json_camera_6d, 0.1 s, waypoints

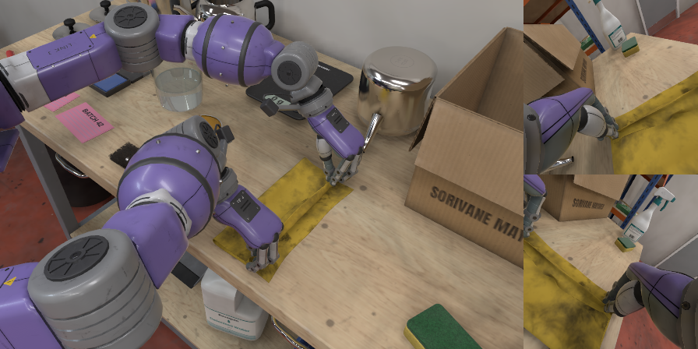R -4 128 795, 1 71 71, 84 37 -39, 0, tips 14 42 125, 22 50 126, 4 50 125, -12 47 122. L 135 5 914, 1 71 70, -82 -40 42, 0, tips 15 -40 126, 21 -50 125, 8 -49 127, -12 -47 122. Camera 1572, -1 -71 -70
{"right": {"position": [-0.004, 0.128, 0.795], "rotation": [0.538, -0.602, 0.590, 0.843, 0.374, -0.387], "gripper": 0.000, "thumb": [0.014, 0.042, 0.125], "index": [0.022, 0.050, 0.126], "middle": [0.004, 0.050, 0.125], "ring": [-0.012, 0.047, 0.122]}, "left": {"position": [0.135, 0.005, 0.914], "rotation": [-0.578, 0.579, -0.575, -0.816, -0.401, 0.416], "gripper": 0.000, "thumb": [0.015, -0.040, 0.126], "index": [0.021, -0.050, 0.125], "middle": [0.008, -0.049, 0.127], "ring": [-0.012, -0.047, 0.122]}}

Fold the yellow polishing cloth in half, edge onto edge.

{"right": {"position": [-0.003, 0.128, 0.794], "rotation": [0.538, -0.600, 0.593, 0.843, 0.383, -0.378], "gripper": 0.000, "thumb": [0.019, 0.073, 0.110], "index": [0.019, 0.031, 0.117], "middle": [0.005, 0.042, 0.121], "ring": [-0.012, 0.047, 0.122]}, "left": {"position": [0.135, 0.005, 0.913], "rotation": [-0.576, 0.579, -0.577, -0.817, -0.408, 0.407], "gripper": 0.000, "thumb": [0.019, -0.076, 0.110], "index": [0.019, -0.031, 0.117], "middle": [0.005, -0.038, 0.121], "ring": [-0.012, -0.047, 0.122]}}
